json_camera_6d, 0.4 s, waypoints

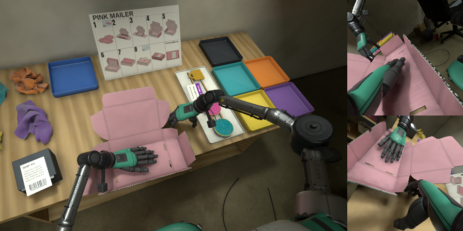R 42 46 942, -3 52 85, -100 2 -4, 78, tips 15 0 124, 21 93 126, 4 93 125, -13 93 122, -28 95 107. L -170 223 883, 4 52 86, -94 32 -15, 31, tips 55 -104 74, 27 -144 97, 5 -156 99, -17 -146 96, -40 -122 86. Base. Camera 1654, 13 -52 -84
{"right": {"position": [0.042, 0.046, 0.942], "rotation": [0.038, 0.853, -0.520, -0.999, 0.019, -0.041], "gripper": 0.078, "thumb": [0.015, 0.000, 0.124], "index": [0.021, 0.093, 0.126], "middle": [0.004, 0.093, 0.125], "ring": [-0.013, 0.093, 0.122], "little": [-0.028, 0.095, 0.107]}, "left": {"position": [-0.170, 0.223, 0.883], "rotation": [0.350, 0.795, -0.496, -0.936, 0.321, -0.146], "gripper": 0.031, "thumb": [0.055, -0.104, 0.074], "index": [0.027, -0.144, 0.097], "middle": [0.005, -0.156, 0.099], "ring": [-0.017, -0.146, 0.096], "little": [-0.040, -0.122, 0.086]}, "base": [0.000, 0.000, 0.000]}

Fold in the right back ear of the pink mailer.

{"right": {"position": [0.043, 0.046, 0.944], "rotation": [0.038, 0.853, -0.520, -0.999, 0.020, -0.040], "gripper": 0.078, "thumb": [0.016, 0.000, 0.125], "index": [0.021, 0.093, 0.125], "middle": [0.004, 0.094, 0.125], "ring": [-0.013, 0.094, 0.122], "little": [-0.028, 0.095, 0.107]}, "left": {"position": [-0.171, 0.229, 0.889], "rotation": [0.355, 0.785, -0.507, -0.935, 0.301, -0.189], "gripper": 0.016, "thumb": [0.055, -0.104, 0.074], "index": [0.028, -0.142, 0.099], "middle": [0.003, -0.145, 0.110], "ring": [-0.019, -0.140, 0.103], "little": [-0.040, -0.123, 0.085]}, "base": [0.000, 0.000, 0.000]}
